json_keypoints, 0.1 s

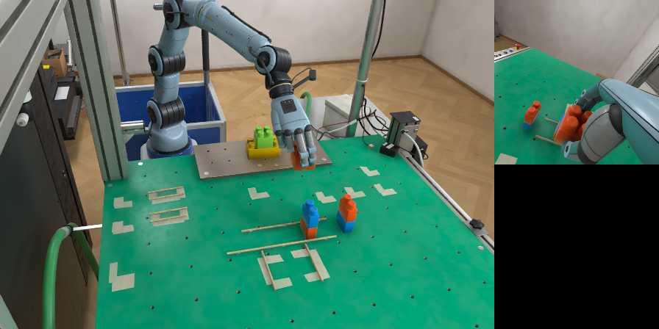R 961 325 201, 16 20 -97, 99 -10 14, 50, tips 18 21 148, 29 89 149, 8 89 149, -12 51 67, -26 50 61. Camera 1792 -42 815, -78 20 -59, 23 97 3
{"arm": {"points": [941.8, 301.7, 317.3, 926.4, 328.8, 196.3, 995.4, 322.1, 206.3], "thumb": [17.9, 21.0, 147.7], "index": [28.7, 88.8, 149.2], "middle": [7.5, 88.8, 148.8], "ring": [-12.3, 50.9, 66.5], "little": [-26.0, 50.1, 60.8]}}

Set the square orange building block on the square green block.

{"arm": {"points": [891.2, 299.4, 316.3, 882.1, 325.2, 196.2, 936.9, 320.3, 203.8], "thumb": [19.9, 48.0, 141.6], "index": [27.2, 75.2, 146.9], "middle": [7.5, 76.1, 145.6], "ring": [-12.6, 51.4, 66.2], "little": [-25.2, 49.4, 61.2]}}
